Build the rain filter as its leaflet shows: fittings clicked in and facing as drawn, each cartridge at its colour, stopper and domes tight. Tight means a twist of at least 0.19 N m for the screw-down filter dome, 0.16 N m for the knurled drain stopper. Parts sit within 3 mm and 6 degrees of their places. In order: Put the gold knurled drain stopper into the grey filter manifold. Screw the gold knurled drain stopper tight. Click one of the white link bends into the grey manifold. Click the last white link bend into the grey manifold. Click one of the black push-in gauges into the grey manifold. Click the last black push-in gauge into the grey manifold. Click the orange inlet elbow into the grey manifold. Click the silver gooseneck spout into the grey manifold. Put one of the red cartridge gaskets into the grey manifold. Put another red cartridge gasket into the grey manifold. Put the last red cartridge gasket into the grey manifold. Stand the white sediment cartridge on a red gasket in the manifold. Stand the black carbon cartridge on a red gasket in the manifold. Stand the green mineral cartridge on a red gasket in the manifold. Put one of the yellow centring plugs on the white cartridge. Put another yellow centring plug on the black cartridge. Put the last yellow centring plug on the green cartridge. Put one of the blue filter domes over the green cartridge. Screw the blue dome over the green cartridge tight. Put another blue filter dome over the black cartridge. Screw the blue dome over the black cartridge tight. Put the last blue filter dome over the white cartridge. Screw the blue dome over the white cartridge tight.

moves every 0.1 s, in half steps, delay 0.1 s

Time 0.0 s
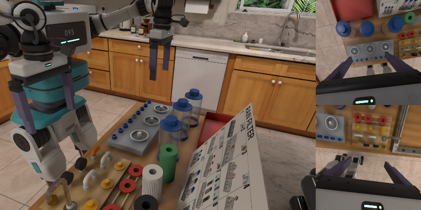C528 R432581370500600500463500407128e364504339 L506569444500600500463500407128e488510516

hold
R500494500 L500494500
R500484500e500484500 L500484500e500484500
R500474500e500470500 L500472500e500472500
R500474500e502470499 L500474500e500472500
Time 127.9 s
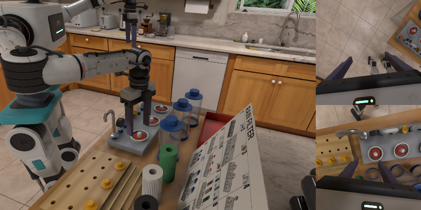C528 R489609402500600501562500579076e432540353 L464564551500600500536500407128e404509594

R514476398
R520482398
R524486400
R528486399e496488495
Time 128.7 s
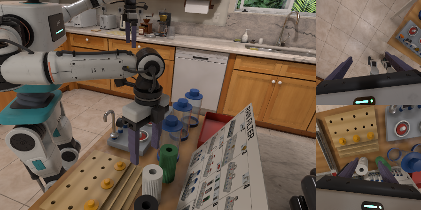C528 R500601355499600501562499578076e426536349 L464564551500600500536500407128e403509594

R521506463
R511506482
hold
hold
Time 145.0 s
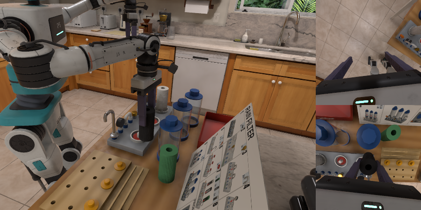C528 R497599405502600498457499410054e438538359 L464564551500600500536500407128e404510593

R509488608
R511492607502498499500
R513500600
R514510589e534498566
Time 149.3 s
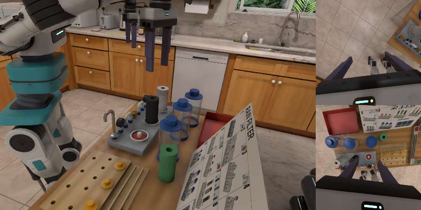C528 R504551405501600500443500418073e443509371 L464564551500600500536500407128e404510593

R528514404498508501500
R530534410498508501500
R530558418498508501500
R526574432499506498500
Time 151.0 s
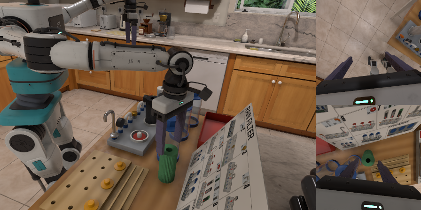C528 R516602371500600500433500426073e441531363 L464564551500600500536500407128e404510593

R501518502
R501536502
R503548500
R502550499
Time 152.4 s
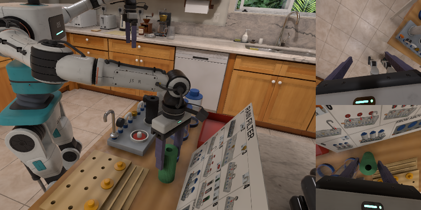C528 R516617371500600500433500426073e442538364 L464564551500600500536500407128e404510593

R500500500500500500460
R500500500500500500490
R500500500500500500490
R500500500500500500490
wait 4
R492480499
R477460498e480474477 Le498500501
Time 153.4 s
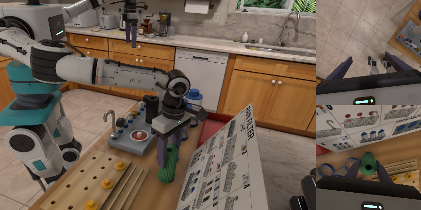C528 R516617371500600500433500426056e442538364 L464564551500600500536500407128e404510593

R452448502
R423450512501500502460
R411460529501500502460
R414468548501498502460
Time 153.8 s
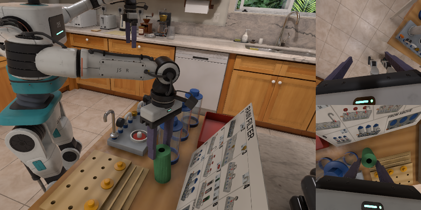C528 R506607372500600500433500426057e433533354 L464564551500600500536500407128e404510593

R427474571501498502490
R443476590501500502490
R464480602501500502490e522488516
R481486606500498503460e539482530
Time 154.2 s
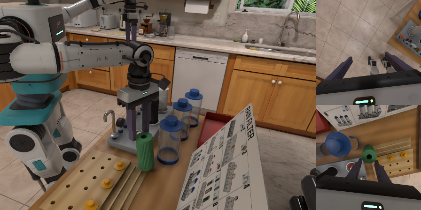C528 R490601386501600500433500425048e425531348 L464564551500600500536500407128e404510593

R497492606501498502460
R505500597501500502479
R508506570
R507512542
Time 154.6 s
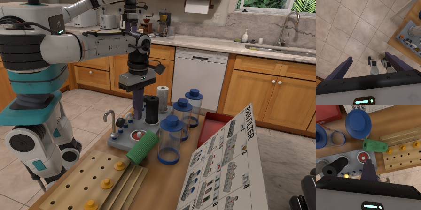C528 R488599409500600499434499425000e435529356 L464564551500600500536500407128e404510593

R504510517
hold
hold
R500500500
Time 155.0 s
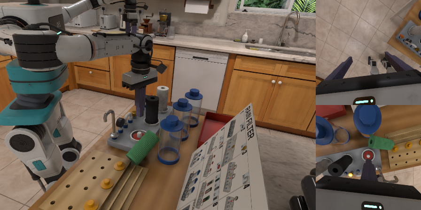C528 R489601414500600500434499425000e438529360 L464564551500600500536500407128e404510593

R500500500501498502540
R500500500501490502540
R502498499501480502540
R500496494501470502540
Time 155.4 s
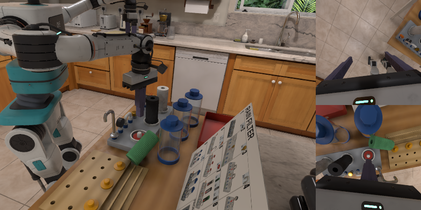C528 R489601414499600500436500423000e438529359 L464564551500600500536500407128e404510593

R501494492503466503540
R502492487503464503533
R504490483501462504500
R504488480501462504500e500494500
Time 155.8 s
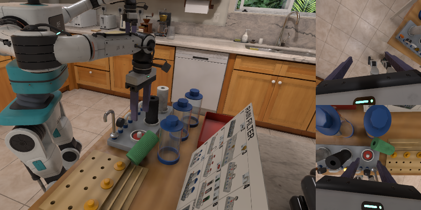C528 R490600412497600502457500410071e438530359 L464564551500600500536500407128e404510593

R504486478501464504500e500492500
R505486475501464504500e500494500
R505486475501464504500e496494498
R506486473500462503500
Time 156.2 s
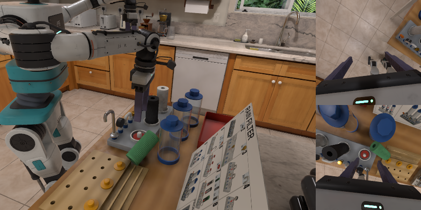C528 R491597408493600501484500401071e438529359 L464564551500600500536500407128e404509594

R508484472500462503500
R508484472498464504500
R506486473498464504500
R506486473498462504500
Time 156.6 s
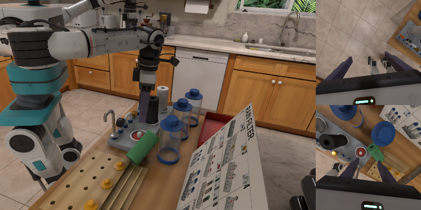C528 R492594402490600499512500401071e437528359 L464564551501600500536500407128e404510593

R506486473498462504500
R507488475498464504500
R506490476498464504500
R504492480497462503500
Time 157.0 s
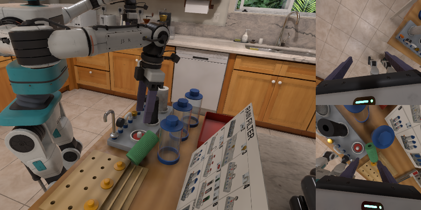C528 R494591395488599495543501410071e438527360 L464564551500600500536500407128e404510593

R504494483497462503500
R504496486497464503500e504490505
R504498489497466503500
R502502496497474503500
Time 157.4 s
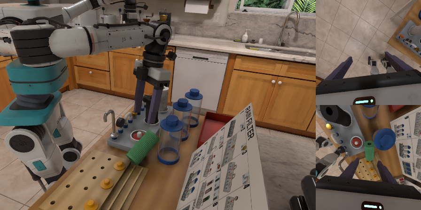C528 R494589392487599490564500423071e438526360 L464564551500600500536500407128e404510593

R499508498498484501500
hold
hold
R502500499500500500500
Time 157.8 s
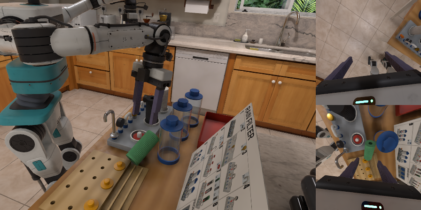C528 R494590391488598487574500433071e439526360 L464564551500600500536500407128e404510593

hold
R500500500
R500502500
R498516501
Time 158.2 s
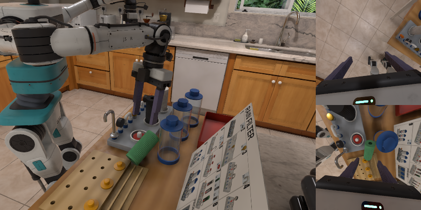C528 R495590391488598487574500433071e439526360 L464564551500600500536500407128e404510593

R500532503
R498540501
R500540500
R500540500
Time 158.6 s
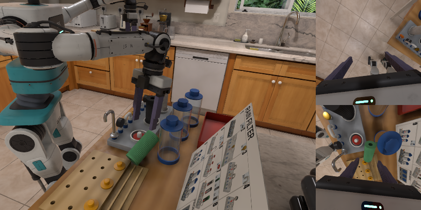C528 R494598392488598487574500433071e439529360 L464564551500600500536500407128e404510593

R500538500
R500538500
R500538500
R500540500
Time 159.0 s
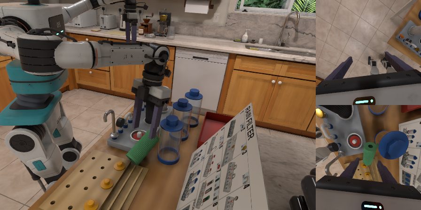C528 R494606391488598487574500433071e439532360 L464564551500600500536500407128e404510593

R500540500
R500538500e503510503
R500538500e505508503
R500538500e503508503
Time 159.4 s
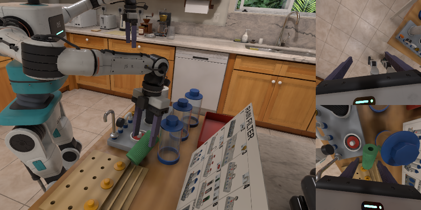C528 R494614392488598487574500433071e440535361 L464564551500600500536500407128e404510593

R500534500
R500520500
hold
hold
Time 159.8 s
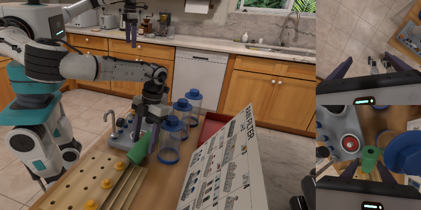C528 R494620391488598487574500433071e440536361 L464564551500600500536500407128e404510593

hold
R501500502500500500460
R501500502500500500460
R500500500500500500460
R500500500500500500460
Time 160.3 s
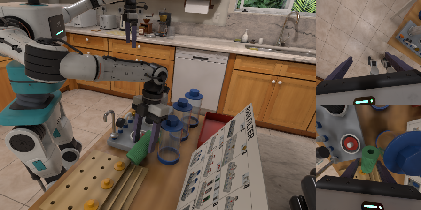C528 R495620392488598487574500433057e440536362 L464564551500600500536500407128e404510593

R500500500500500500490
R500500500500500500490
R500500500500500500490
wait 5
R500482500503498497500
R501464502509494492500
R502456509517490486500
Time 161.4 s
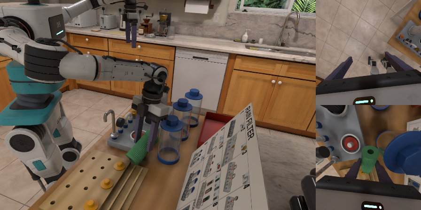C528 R495618392490599489575500434054e438535359 L464564551500600500536500407128e404510593

R502458514522486483500
R500462518525486481500
R498466523528486481500
R495470525527484482500
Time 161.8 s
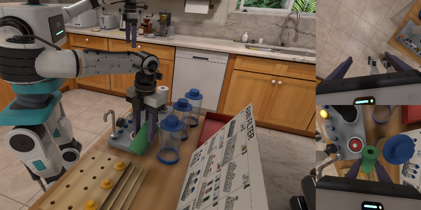C528 R495610394502600503580500440054e431534352 L464564551500600500536500407128e404510593

R494474527528484484500
R494478529530484482500
R492480528531484484500
R491482529529484485500
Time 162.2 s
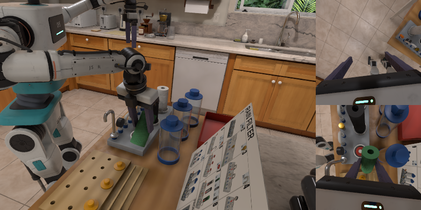C528 R494605400514596525587500451054e420535345 L464564551500600500536500407128e404510593

R491484529529484485500
R489486530531484487500
R490490528531484489500
R490494525531484489500
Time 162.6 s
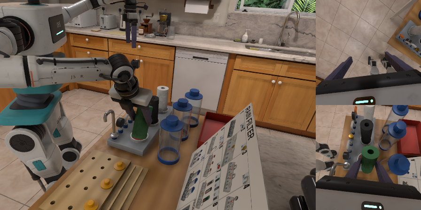C528 R492601407520585548592500462054e411536341 L464564551500600500536500407128e404510593

R491498523533484490500
R493502519532486491500
R495504515530486492500
R495508510523488493500
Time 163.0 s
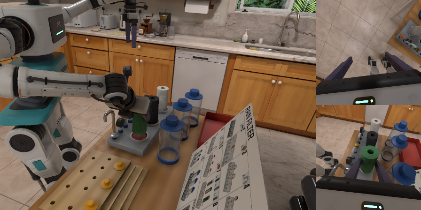C528 R490601412518568571597501474054e408539340 L464564551500600500536500407128e404510593

R497512505516492494500
R500508503509496498500
hold
hold
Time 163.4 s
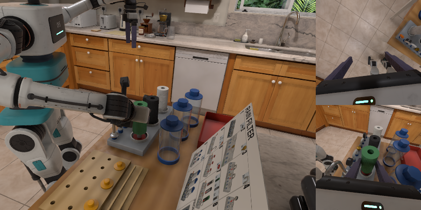C528 R489603413516559579598501479054e410540340 L464564551500600500536500407128e404510593

hold
R497514500
R497530500499500498500
R497536500
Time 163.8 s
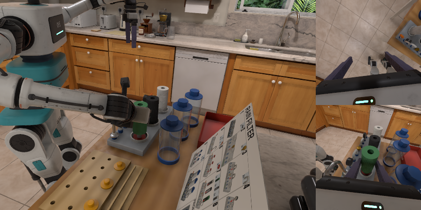C528 R489604413516559579598501480054e410540340 L464564551500600500536500407128e404510593

R499532498
R499518498
hold
R499500498498500501500
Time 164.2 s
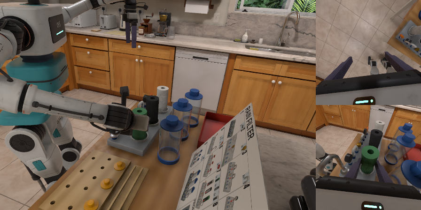C528 R489610413517559579598500480054e411542341 L464564551500600500536500407128e404510593

hold
hold
R500502500500500500515
R500502500498500501513
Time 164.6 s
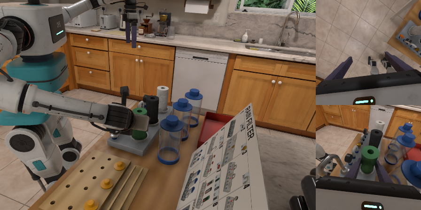C528 R489610413516560579598500480054e411542341 L464564551500600500536500407128e404510593

hold
hold
hold
hold
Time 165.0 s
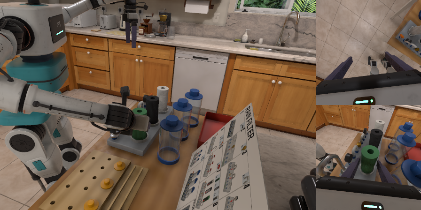C528 R489611413516560578598501479067e411542341 L464564551500600500536500407128e404510593

hold
hold
R497488484
R494474468
R492466457
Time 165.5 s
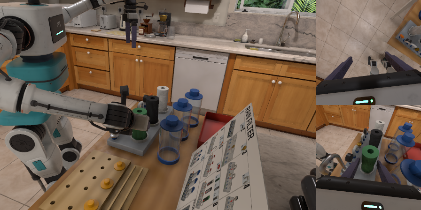C528 R489609411516560578598501479067e411541341 L464564551500600500536500407128e404510593

R490466455
R492470460
R494476468
R497486481
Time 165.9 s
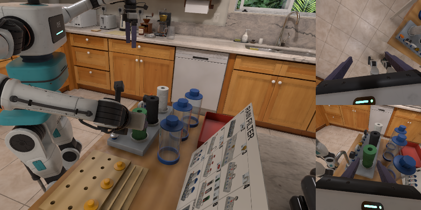C528 R487602402516560578598501479067e405539339 L464564551500600500536500407128e404510593

hold
hold
hold
R500502497493500501469
R496506493481500503500
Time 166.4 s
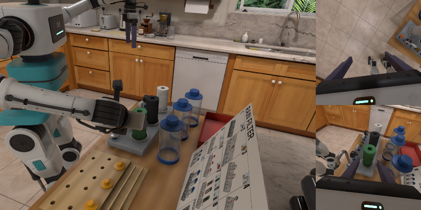C528 R486601401516560578598501480067e404538338 L464564551500600500536500407128e404510593

R493514485473500505500
R489520478468500506500
R488526471467502508500
R484532466464502507500
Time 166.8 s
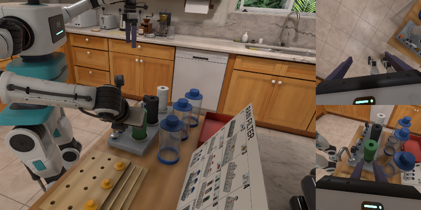C528 R485604398514574566598500479036e404537338 L464564551500600500536500407128e404510593

R482536460464500507500
R479538457465500509500
R480538459465500509500
R480536459464500507500
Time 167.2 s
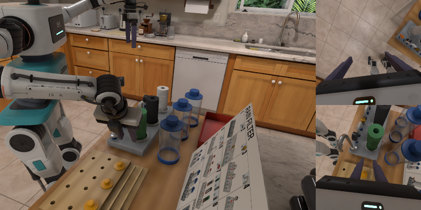C528 R481611389510589544598500478036e404537338 L464564551500600500536500407128e404510593

R482534460464500507500
R483530465465500509500
R487524469465500509500e525498507
R490520477468500506500e528498508
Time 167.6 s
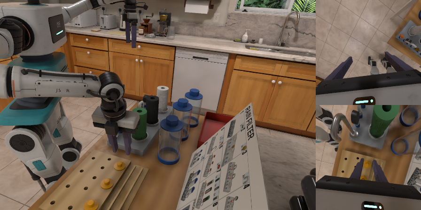C528 R476619380503599516598501478036e408538340 L464564551500600500536500407128e404509593

R495514485477502504500
R496510493484500503500
R499506496491500502500
hold
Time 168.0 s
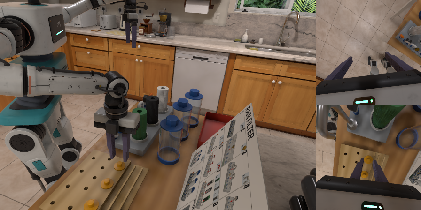C528 R476622377500600501597500478036e411538341 L464564551500600500536500407128e404510593

hold
hold
R500514500
R500528500
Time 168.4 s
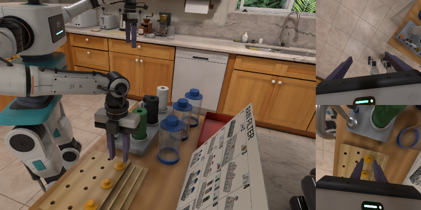C528 R476622377500600500597500478036e412538341 L464564551500600500536500407128e404509593

R500532500
R500528500
R500518500
R500506500
